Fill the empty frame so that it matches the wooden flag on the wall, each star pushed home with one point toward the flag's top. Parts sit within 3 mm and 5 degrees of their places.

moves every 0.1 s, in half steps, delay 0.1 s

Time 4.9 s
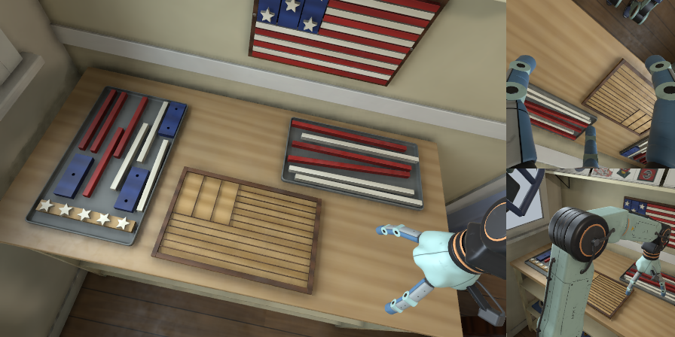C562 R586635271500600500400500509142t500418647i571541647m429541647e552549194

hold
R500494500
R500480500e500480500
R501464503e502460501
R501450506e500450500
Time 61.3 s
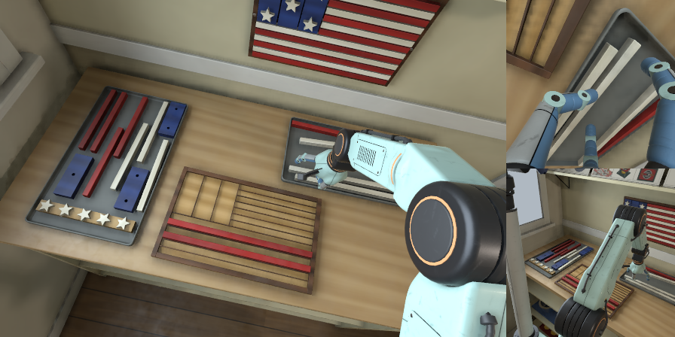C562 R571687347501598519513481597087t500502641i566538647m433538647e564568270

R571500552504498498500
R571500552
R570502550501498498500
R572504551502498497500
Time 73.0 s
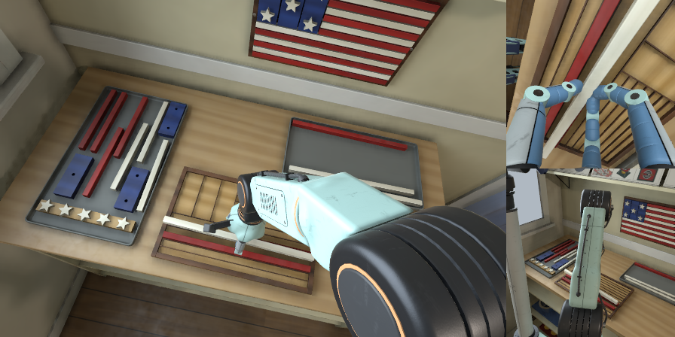C562 R509685297493599492521509597010t500480646i507507643m494507643e534553255

R497506498
R497506498
R498504499
hold
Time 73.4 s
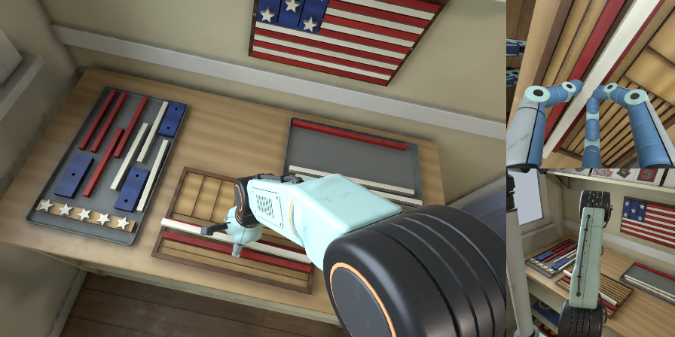C562 R508686297492599492521509597010t500480646i507507643m494507643e533553255

R500500500
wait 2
R499500497
R501502496
R501506496
R501510498
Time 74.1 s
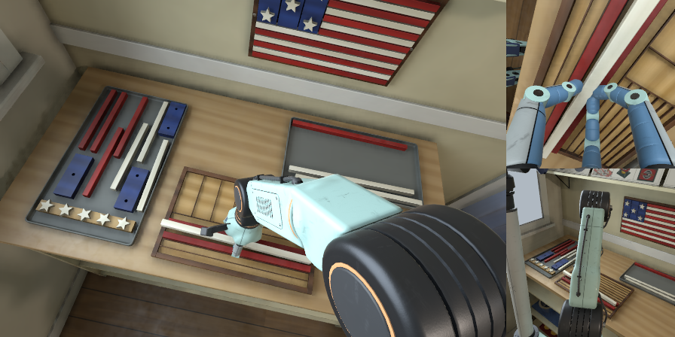C562 R508687296492599492521509597010t500480646i507507643m494507643e533553256

R500512500
R502512501
hold
R500502500
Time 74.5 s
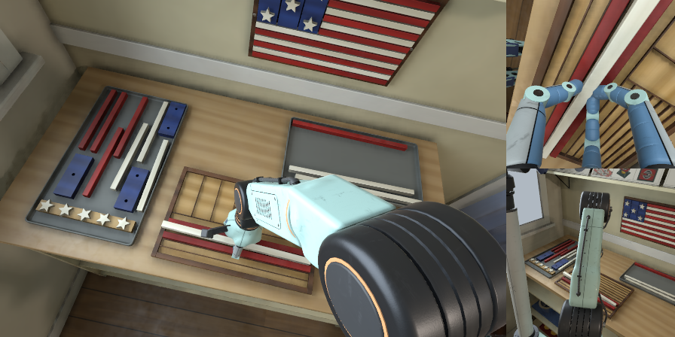C562 R509689296492599492521509597010t500480646i507507643m494507643e533555257

hold
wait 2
R502500501502498501500
hold
hold
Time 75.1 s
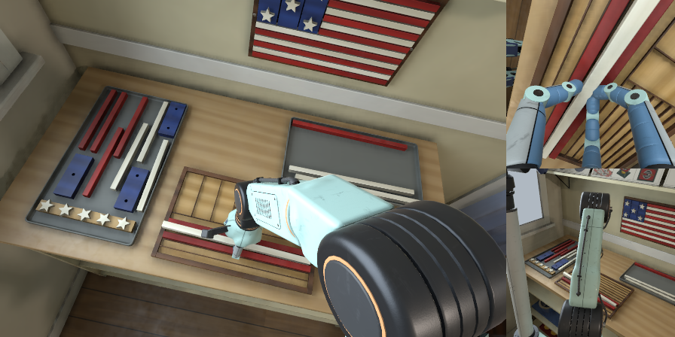C562 R509690296492599493521509597010t500480646i507507643m494507643e533555257

R503504499
R503506499
hold
R500502500
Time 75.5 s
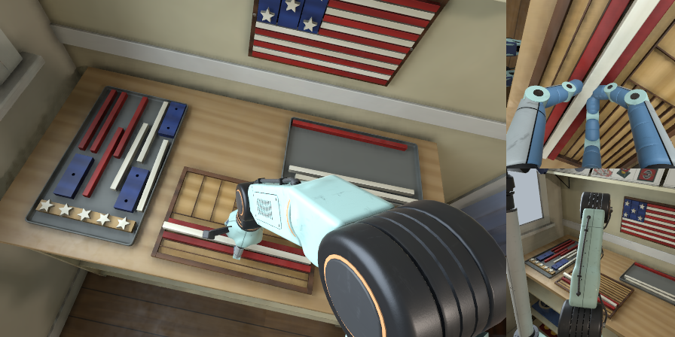C562 R509690296492599493520509597010t500480646i507507643m494507643e533555257

hold
hold
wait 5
R503500499
hold
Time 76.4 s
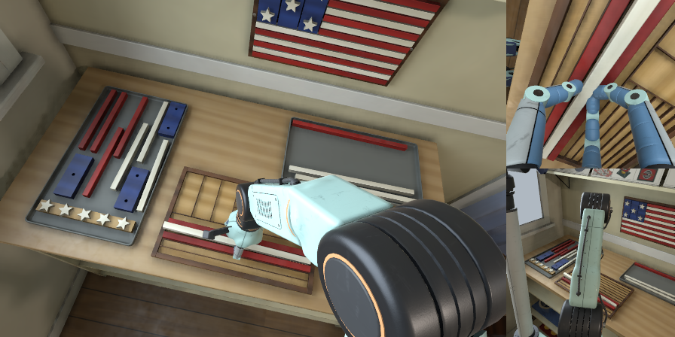C562 R509691296492599493520509597010t500480646i507507643m494507643e533555257

R503500499
R504500501
hold
hold
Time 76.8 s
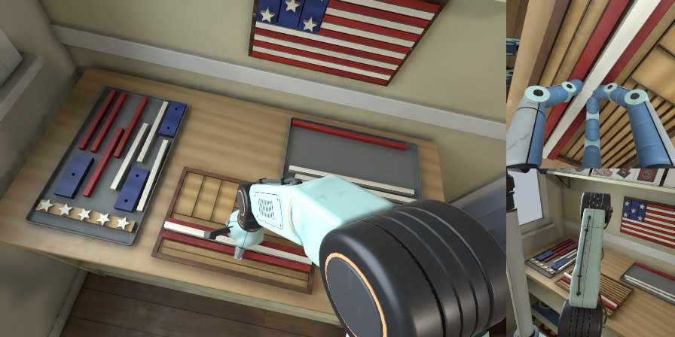C562 R510691296492599493520509597010t500480646i507507643m494507643e533555257

hold
R501500498
R501502496
hold
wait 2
